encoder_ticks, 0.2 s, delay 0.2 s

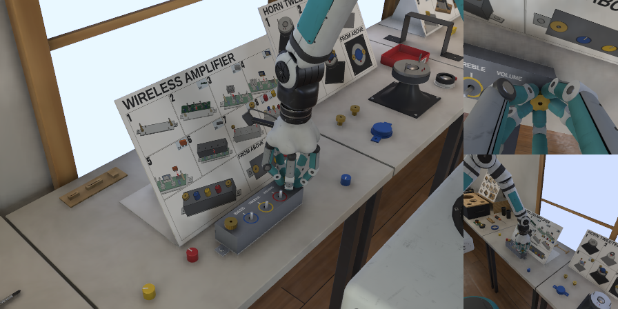R joints 17 35 120 0 25 111, 482 -130 862, 0 0 -100, -61 -79 0, 18, tips 0 -18 147, 16 -6 147, 11 12 146, -11 12 146, -16 -5 147. Torso joints 728. Base. Camera 14 549 1505, 55 -60 -58, -73 -68 0
2244,2441,3418,2047,2330,3306,18,0,-18,147,16,-6,147,11,12,146,-11,12,146,-16,-5,147,728,0,0,2048

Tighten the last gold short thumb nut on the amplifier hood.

2244,2438,3418,2045,2332,3314,22,0,-20,146,18,-7,147,12,14,146,-13,14,146,-18,-5,146,728,0,0,2048
